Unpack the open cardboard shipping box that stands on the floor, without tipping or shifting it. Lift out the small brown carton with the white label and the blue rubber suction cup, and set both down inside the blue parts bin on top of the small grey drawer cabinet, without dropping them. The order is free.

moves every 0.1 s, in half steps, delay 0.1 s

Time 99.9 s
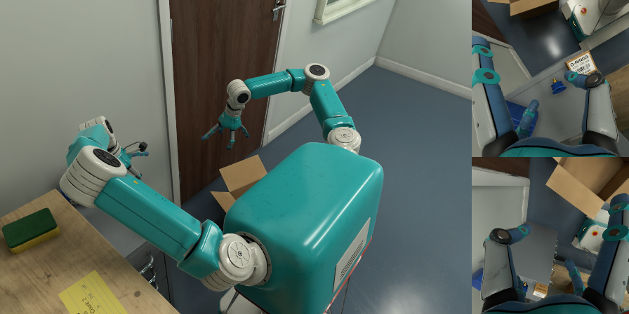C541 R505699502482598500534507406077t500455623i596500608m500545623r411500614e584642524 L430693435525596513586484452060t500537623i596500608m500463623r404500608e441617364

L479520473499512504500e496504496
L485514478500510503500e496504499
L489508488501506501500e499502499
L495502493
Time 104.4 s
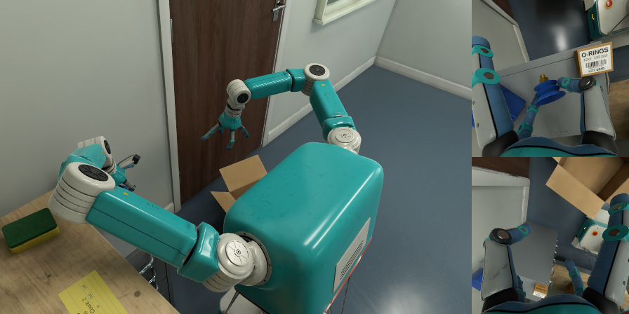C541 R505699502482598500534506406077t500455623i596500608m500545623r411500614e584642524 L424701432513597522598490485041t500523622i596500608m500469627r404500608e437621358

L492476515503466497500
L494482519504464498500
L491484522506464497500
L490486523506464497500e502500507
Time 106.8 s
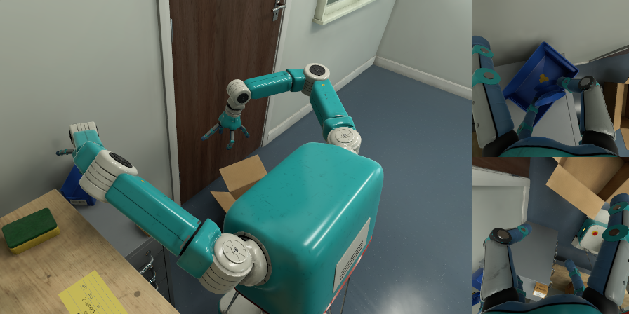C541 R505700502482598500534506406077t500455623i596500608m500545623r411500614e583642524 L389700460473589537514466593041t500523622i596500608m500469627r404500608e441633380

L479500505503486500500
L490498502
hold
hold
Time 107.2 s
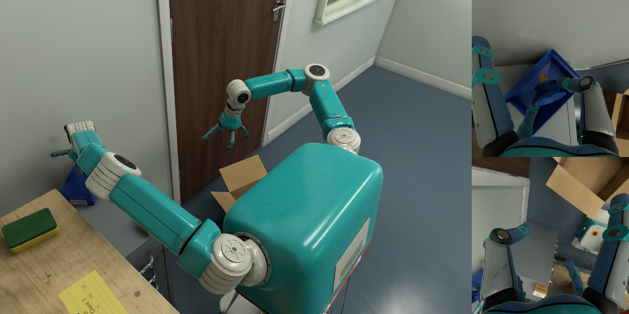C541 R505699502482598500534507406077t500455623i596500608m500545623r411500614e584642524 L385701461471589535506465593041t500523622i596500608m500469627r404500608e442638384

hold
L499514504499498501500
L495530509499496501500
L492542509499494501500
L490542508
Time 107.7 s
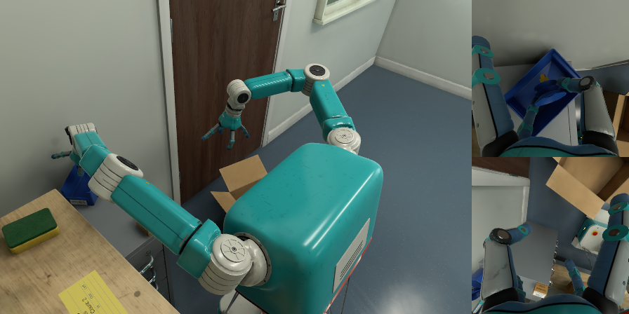C541 R505700502482598500534506406077t500455623i596500608m500545623r411500614e584642524 L384705462470589534505465594041t500523622i596500608m500469627r404500608e442641386

L495540506500498503500
L499536504
L500532500
L501530499
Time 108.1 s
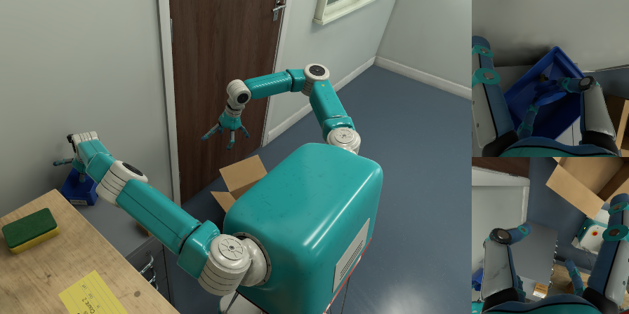C541 R505700502482598500534506406077t500455623i596500608m500545623r411500614e584642524 L383715464468589533503466594041t500523622i596500608m500469627r404500608e443651390

L500522497
L501518499
L500514500
L501512501
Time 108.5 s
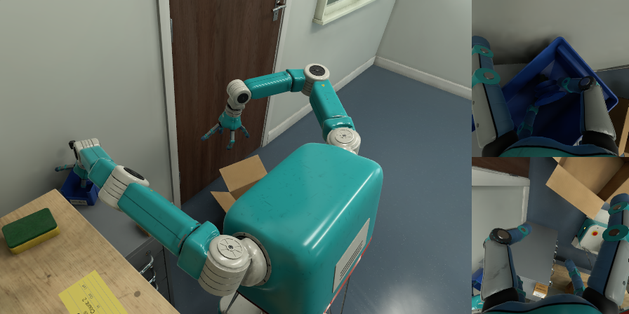C541 R505699502482598500534507406077t500455623i596500608m500545623r411500614e584642524 L382721463468589533503466594041t500523622i596500608m500469627r404500608e444654391

hold
L501498499
hold
hold
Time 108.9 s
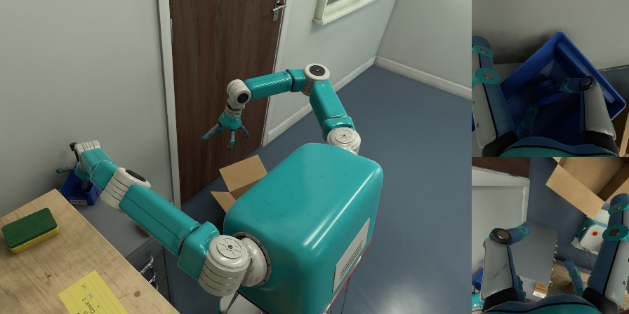C541 R505699502482598500534507406077t500455623i596500608m500545623r411500614e584642524 L383723464468589534503466594040t500523622i596500608m500470627r404500608e444656391

Lt500503500m500495500
Lt500504500
Lt500505500m500495500
Lt500501500m500495500
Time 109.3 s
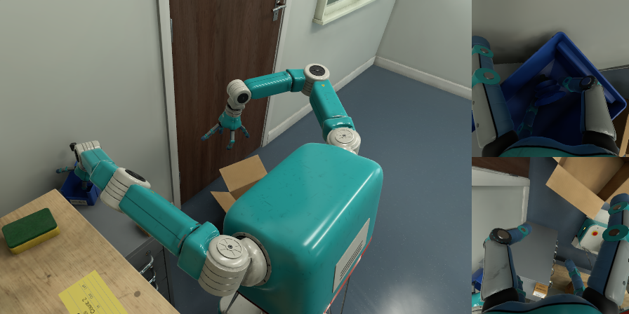C541 R505700502482598500534506406077t500455623i596500608m500545623r411500614e584642524 L382723463468589534503466594045t500526622i596500608m500467627r404500608e444656391

Lt500499500m500495500
Lt500498500m500494500
Lt500498500
Lm500495500
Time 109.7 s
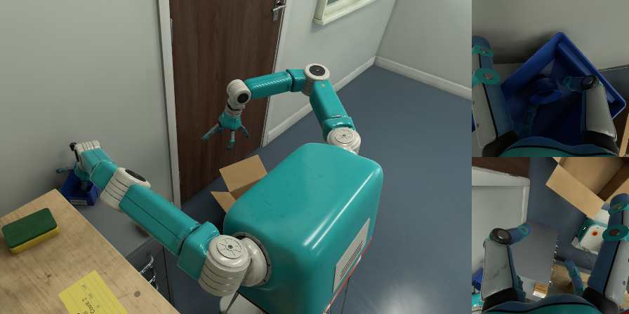C541 R505700502482598500534506406077t500455623i596500608m500545623r411500614e584642524 L382722463468589533503466594049t500526622i596500608m500464627r404500608e444656391

Lm500496501
Lm500498501
L501498499m500500501
Lm500501501
L501496499m500502500
L505488494
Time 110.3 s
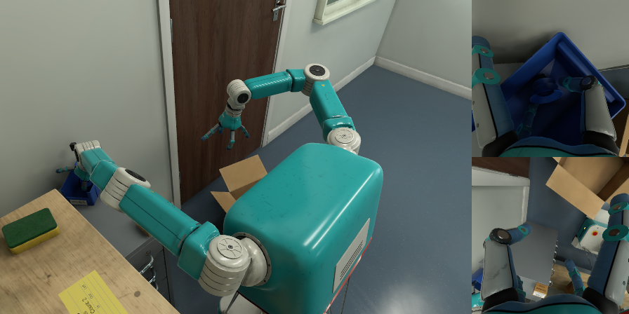C541 R505700502482598500534507406077t500455623i596500608m500545623r411500614e584642524 L383722463468589533503466594048t500525622i596500608m500464628r404500608e444656391

L509476490
L512460487500498500500t500502501m500497499
L512450487
L512436487
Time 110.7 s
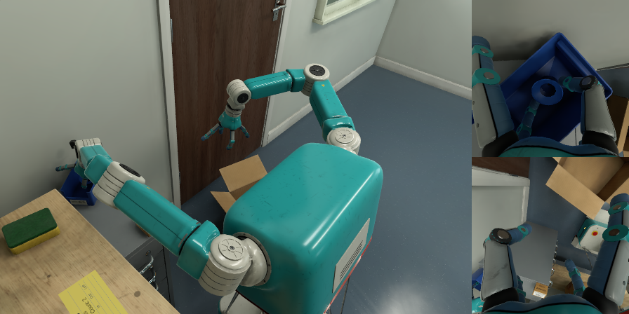C541 R505699502482598500534506406077t500455623i596500608m500545623r411500614e584642524 L384717461468589533502466594049t500526622i596500608m500464627r404500608e442648388

L515428487499502499500t500502500m500497499
L526430477496508499500m500497499
L544442467491516498500t500502501m500497499
L564466456487522496500m500497499e492442444
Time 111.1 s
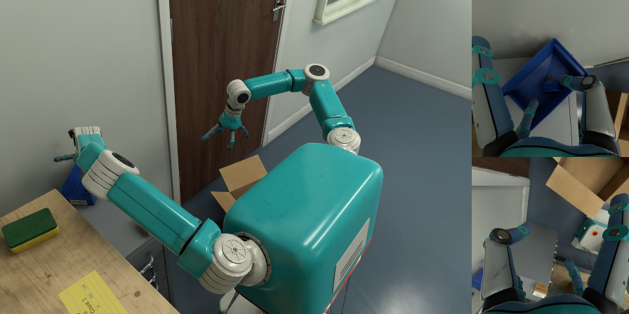C541 R505700502482598500534506406077t500455623i596500608m500545623r411500614e584642524 L389703457469590532506468595054t500528622i596500608m500461626r404500608e441634382

L578486449483526498500m500498499e490454440
L582494445483530498500m500499499e496456445
L583496441483532498500m500500499e502456450
L583500441484530499500m500501499e499468448
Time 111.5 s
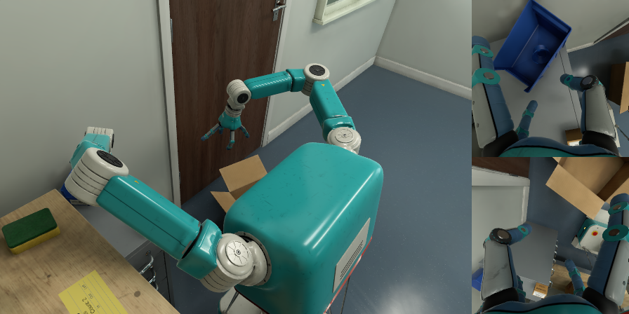C541 R505700502482598500534506406077t500455623i596500608m500545623r411500614e583642524 L406700446477593527526479594057t500529623i596500608m500459625r404500608e440622370

L585500442486530504500m500502499e499474453
L588500445486530504500m500502499e505472459
L588496448486530504500m500502499e501482460
L584498449489528503500
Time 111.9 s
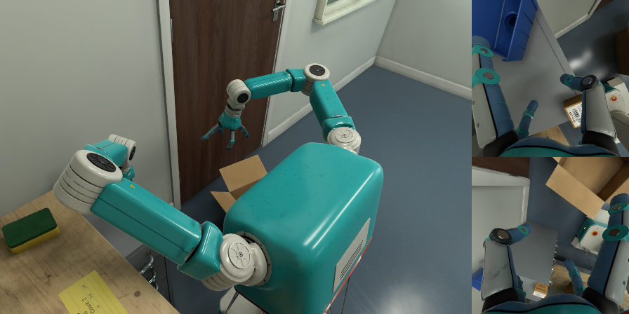C541 R505700502482598500534506406077t500455623i596500608m500545623r411500614e583642524 L425700433480596522547490588055t500529623i596500608m500461624r404500608e441615359

L578498452490526505500
L570498456492524506500
L558500460493520505500
L542500471496514502500
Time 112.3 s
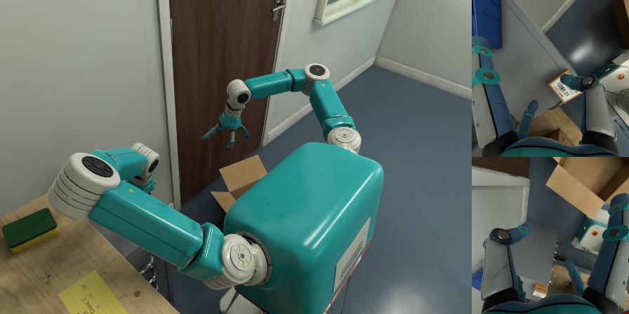C541 R505700502482598500534506406077t500455623i596500608m500545623r411500614e583642524 L441701423480596520564498577054t500529623i596500608m500462623r404500608e442611352

L530498482496510502500
L517498491
hold
hold
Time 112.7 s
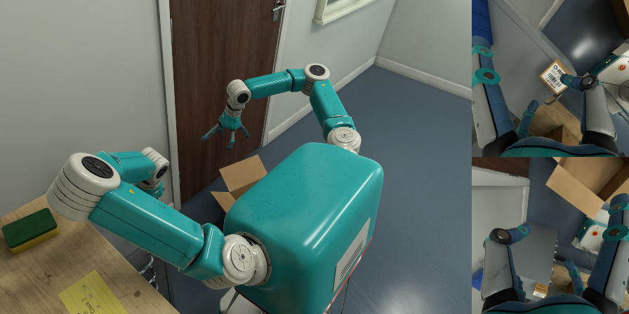C541 R505700502482598500534506406077t500455623i596500608m500545623r411500614e583642524 L446701419480596518568500573054t500529623i596500608m500462623r404500608e443609351

L500512500t500508500
L500528500t500516500m500492500
L501540499t500515500
L503544497e481534512
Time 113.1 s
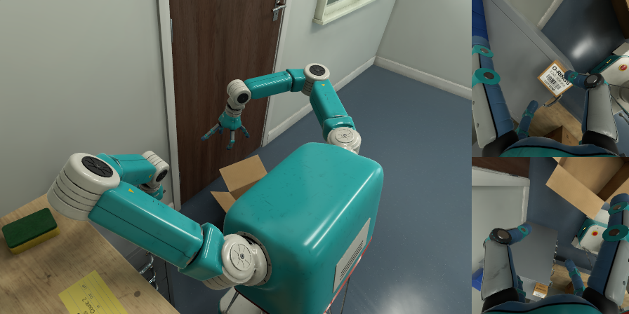C541 R505700502482598500534506406077t500455623i596500608m500545623r411500614e583642524 L446707420480596518568500573072t500543624i596500608m500457623r404500608e441612354

L501544496
L499540499
L500536500
L500532497
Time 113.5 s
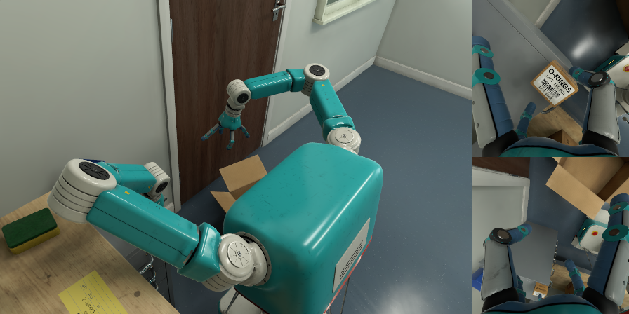C541 R505699502482598500534506406077t500455623i596500608m500545623r411500614e583642524 L446715419480596518568500573078t500546624i596500608m500455623r404500608e439617356

L500526497
L500518500
hold
L501500499
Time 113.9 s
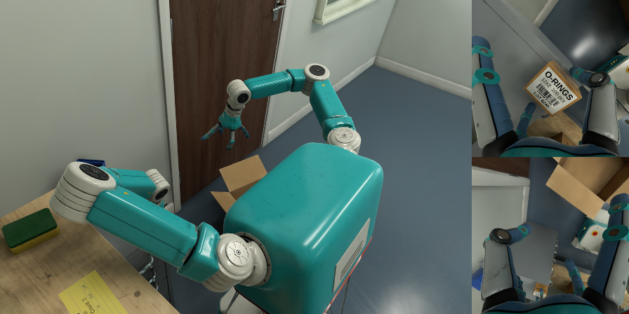C541 R505700502482598500534506406077t500455623i596500608m500545623r411500614e584642524 L446721419480596518568500573078t500546624i596500608m500454623r404500608e437622358

hold
hold
Lt500496500m500504500
Lt500488500m500512500
Lm500512500
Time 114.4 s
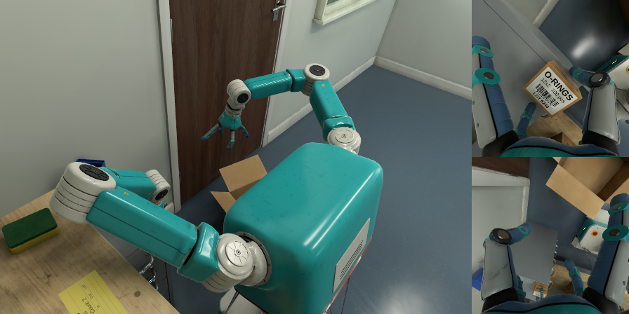C541 R505700502482598500534506406077t500455623i596500608m500545623r411500614e584642524 L446721419480596518568500573077t500545624i596500608m500455623r404500608e437622358

Lt500489500m500511500
Lt500494498i499500501m500509498r501500501
Lt500486495i496500503m500519494r504500503
Lt500480492i495500504m500529488r505500504
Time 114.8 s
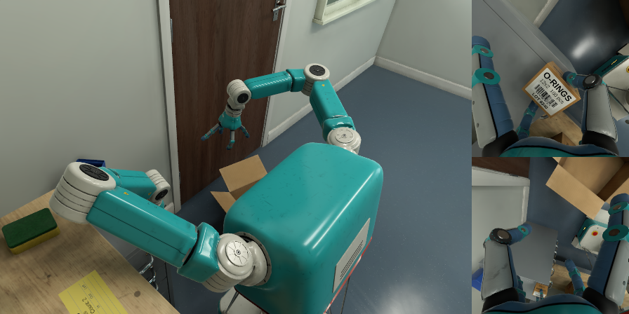C541 R505700502482598500534506406077t500455623i596500608m500545623r411500614e583642524 L446721419480596518568500573056t500534624i596500608m500465623r404500608e437622358

Lt500479492i495500504m500530488r505500504
Lt500479492i495500504m500530487r505500504
Li495500504r505500504
Li494500504r506500504
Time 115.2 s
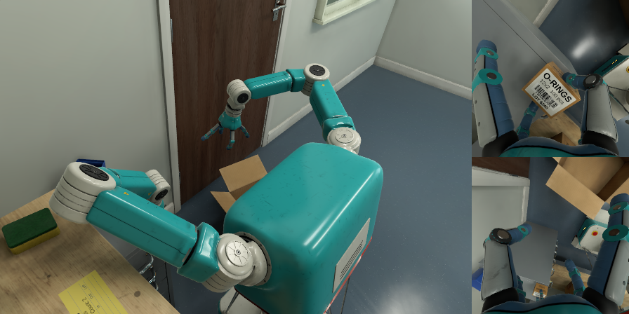C541 R505700502482598500534506406077t500455623i596500608m500545623r411500614e583642524 L446721419480596518568500573053t500533623i590500613m500466623r410500614e437622358

L500494500i494500504m500530488r506500504
L501482501i494500504r506500504
L501466501i494500503r506500503
L501448499i494500503r506500503e512470481
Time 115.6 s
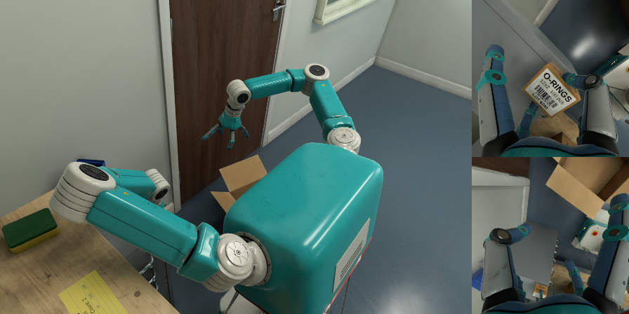C541 R505700502482598500534506406077t500455623i596500608m500545623r411500614e583642524 L446720419480596518568500573053t500533623i584500618m500467623r416500618e437621358

L499434499i494500503r506500503e514462472
L493418502501498501500e517462467
L483414506500494503500e517464469
L458428519499486504500e514476491
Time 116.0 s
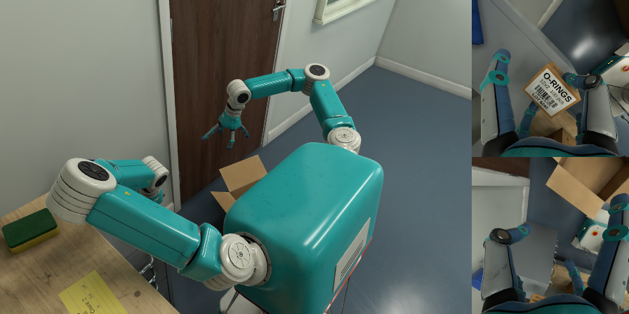C541 R505699502482598500534506406077t500455623i596500608m500545623r411500614e583642524 L445704420479596519567500574053t500533623i577500621m500467623r423500621e441612350

L431450535497478506500
L414474544498474509500
L410490548496470510500
L409494550496470510500
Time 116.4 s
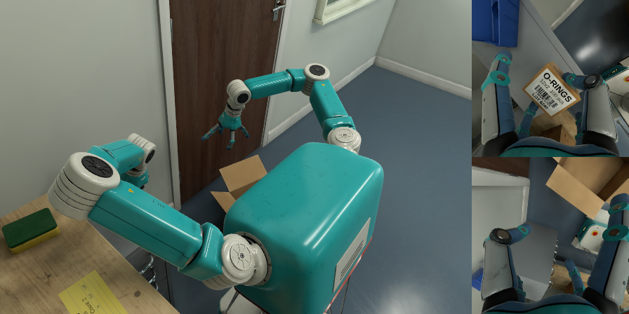C541 R505700502482598500534506406077t500455623i596500608m500545623r411500614e583642524 L431695426473595514556504583053t500533623i576500621m500467623r424500622e442611354

L410496548498470511500e505524566
L409498547498470511500e508530572
L409500547498470511500
L410502543498472511500
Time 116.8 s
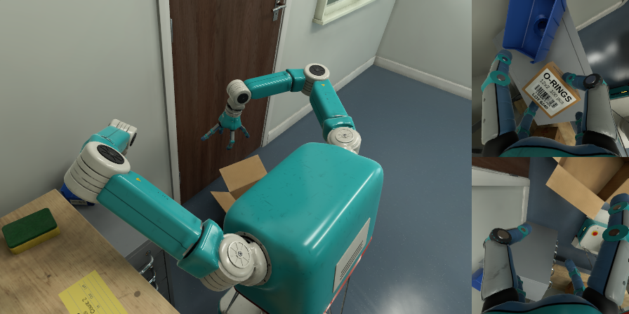C541 R505700502482598500534507406077t500455623i596500608m500545623r411500614e584642524 L408695438463593502532510594053t500533623i576500622m500467623r424500622e443620373

L416498540499474510500
L431496535499478510500
L447496525499484507500
L463496517500488506500
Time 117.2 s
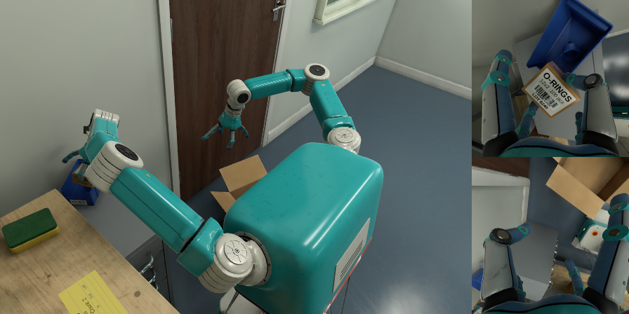C541 R505700502482598500534507406077t500455623i596500608m500545623r411500614e584642524 L391696447458590493513514598053t500533623i576500622m500467623r424500622e445633388

L476496511500492506500
L489496506
hold
hold
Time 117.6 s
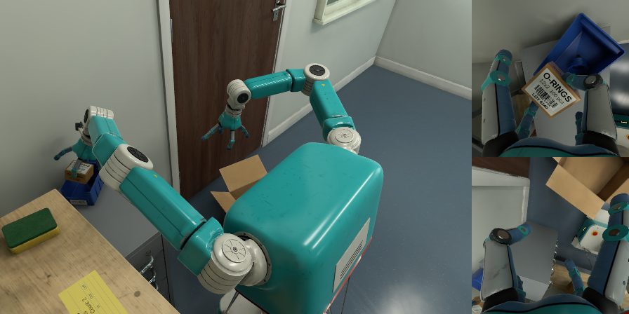C541 R505700502482598500534507406077t500455623i596500608m500545623r411500614e584642524 L387696449456589491508514599053t500533623i576500622m500467623r424500622e447638392

hold
L497514497503496497500
L493534493508492494500
L491548492510492492500
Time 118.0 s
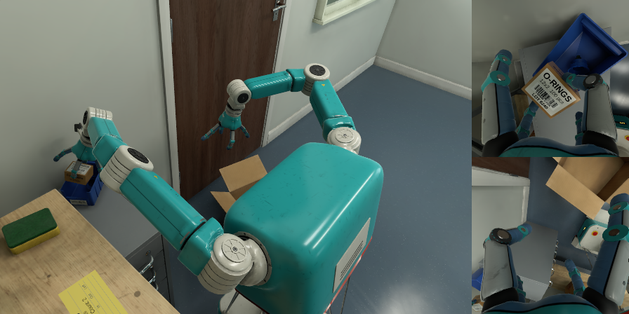C541 R505699502482598500534507406077t500455623i596500608m500545623r411500614e584642524 L386698449458590492507512599053t500533623i576500622m500467623r424500622e447639392

L491544492508492494500
L494538495507494495500
L497528497506496497500
L498520496
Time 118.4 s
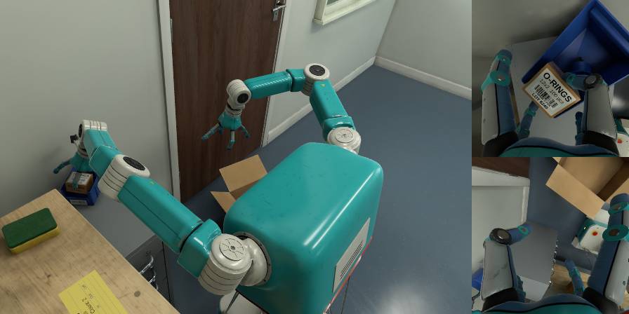C541 R505700502482598500534506406077t500455623i596500608m500545623r411500614e584642524 L384709447462592495502506600053t500533623i576500622m500467623r424500622e445646391

L501516496501500499500
hold
hold
L503496500
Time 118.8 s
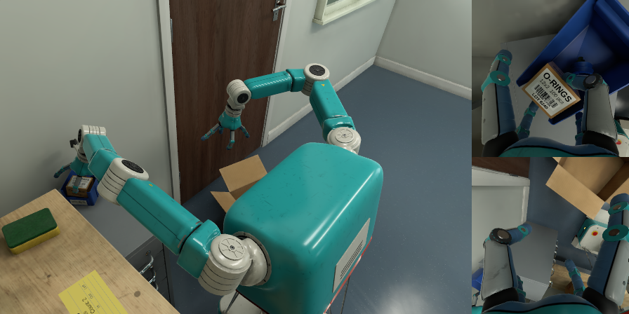C541 R505700502482598500534506406077t500455623i596500608m500545623r411500614e584642524 L384712447463593496502505600053t500533623i576500622m500467623r424500622e444647390

hold
hold
L500496503501500501500
L499496504503500503500
L499498507
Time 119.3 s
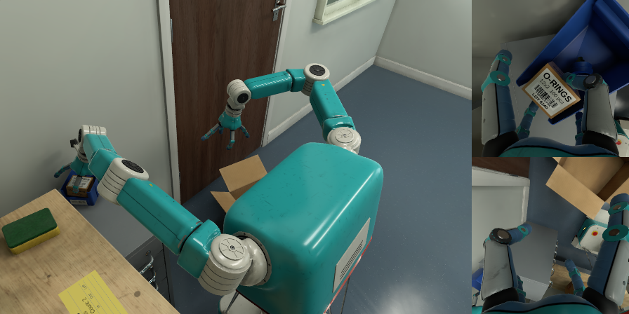C541 R505700502482598500534507406077t500455623i596500608m500545623r411500614e584642524 L384711447463593496502505600053t500533623i576500622m500467623r424500622e444647390

L499498507503502503500
L500500508
L500498508503502503500
L502500510503504503500
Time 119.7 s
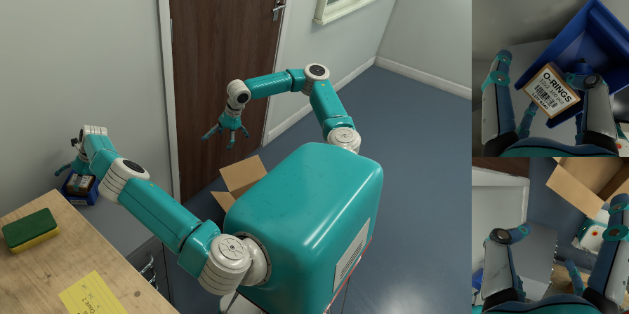C541 R505699502482598500534507406077t500455623i596500608m500545623r411500614e584642524 L384712449461592498502503600053t500533623i576500622m500467623r424500622e445648391

L502502507503504503500
L503504506504502501500
L502502507504502501500
L502502507
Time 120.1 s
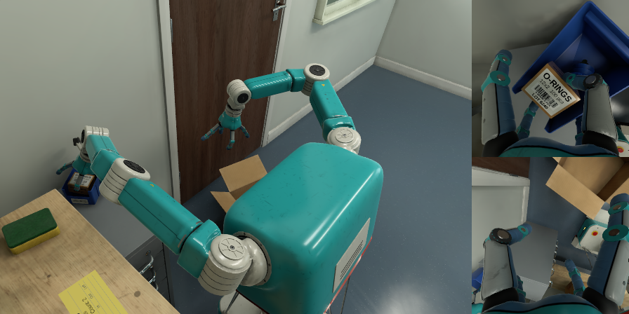C541 R505700502482598500534506406077t500455623i596500608m500545623r411500614e584642524 L384713451460591501505500600053t500533623i576500622m500467623r424500622e445648391

L502502507501504501500
L503500506
L501496501501500501500
hold
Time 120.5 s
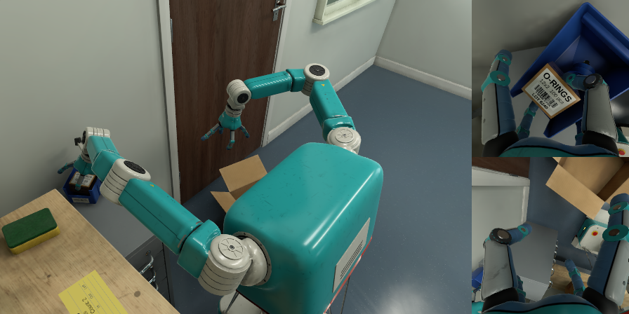C541 R505700502482598500534506406077t500455623i596500608m500545623r411500614e584642524 L384714453459591503507499600053t500533623i576500622m500467623r424500622e445649392

hold
hold
L504498496497500500500
L505502494496498502500
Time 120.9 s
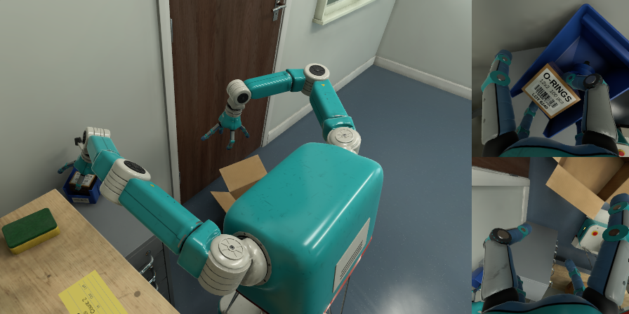C541 R505700502482598500534506406077t500455623i596500608m500545623r411500614e584642524 L384714453459591503506499600053t500533623i576500622m500467623r424500622e445649392

L507504493494498500500
L505504491494498500500
L503506494496498502500
L503508497
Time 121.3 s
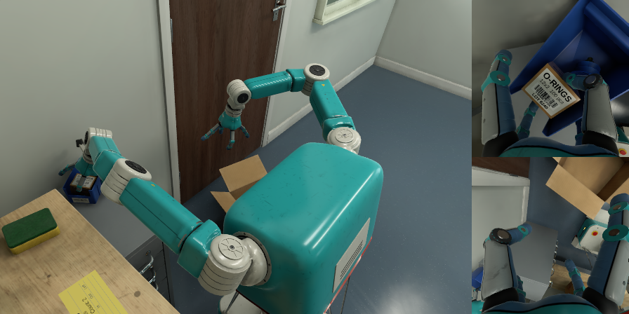C541 R505700502482598500534506406077t500455623i596500608m500545623r411500614e584642524 L385715451458591499505503600053t500533623i576500622m500467623r424500622e445650392

L503506500
L502504504
L503500508503502500500
L502498510506502500500
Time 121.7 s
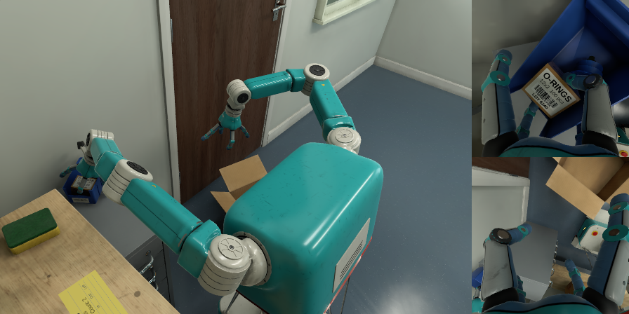C541 R505699502482598500534507406077t500455623i596500608m500545623r411500614e584642524 L385717452458591499505504600053t500533623i576500622m500467623r424500622e446651393

L500498508506502500500
L503502508504502498500
L504502501
L503502494
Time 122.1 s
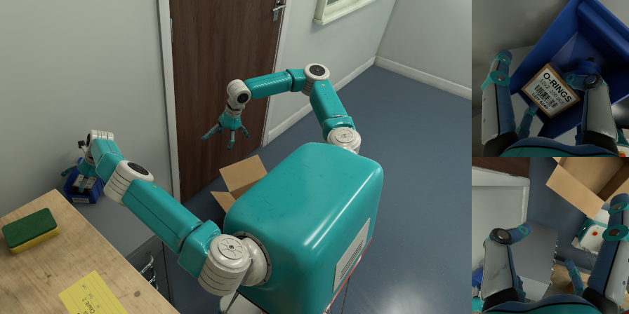C541 R505700502482598500534506406077t500455623i596500608m500545623r411500614e584642524 L385718454459591502506500600053t500533623i576500622m500467623r424500622e446652393

L497502494
L496502499
L499500499
hold
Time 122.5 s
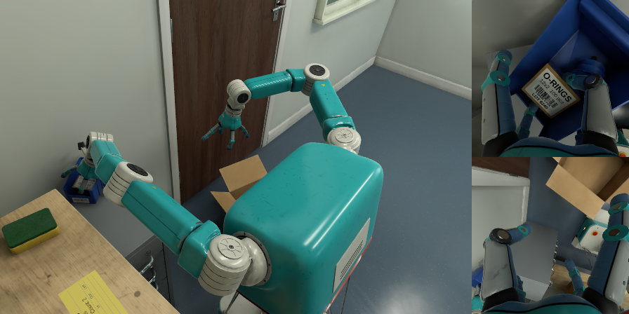C541 R505700502482598500534506406077t500455623i596500608m500545623r411500614e584642524 L385719453459591503506500600053t500533623i576500622m500467623r424500622e446653393

hold
hold
Lt500484495i499500500m500523491r501500500
Lt500495499i499500500m500508498r501500500
Lt500501500i501500500m500499500r499500500
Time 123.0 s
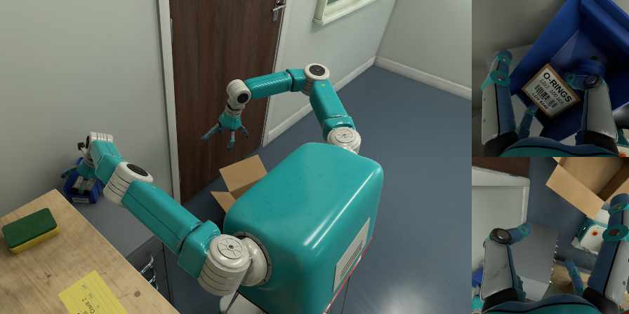C541 R505700502482598500534506406077t500455623i596500608m500545623r411500614e584642524 L385719453459591503506500600053t500533623i575500622m500466623r425500622e446653393

Lt500502500i501500500m500498500r499500500
Lt500503500m500497500
Lt500503500m500497500
Lt500506500i509500495m500494500r491500495
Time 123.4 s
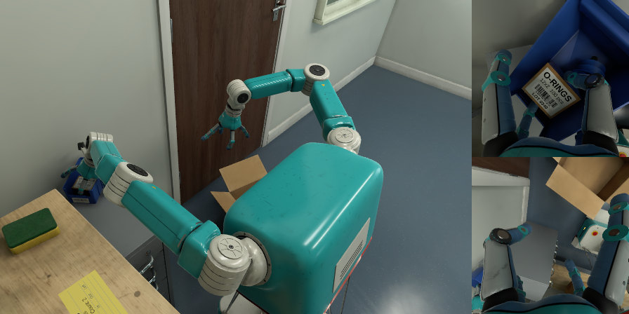C541 R505700502482598500534506406077t500455623i596500608m500545623r411500614e584642524 L385719453459591503506500600059t500536623i577500622m500464623r424500622e446653393

Li512500493m500495500r488500493
Li514500491r486500491
Li511500492r489500492
Li509500494r491500493
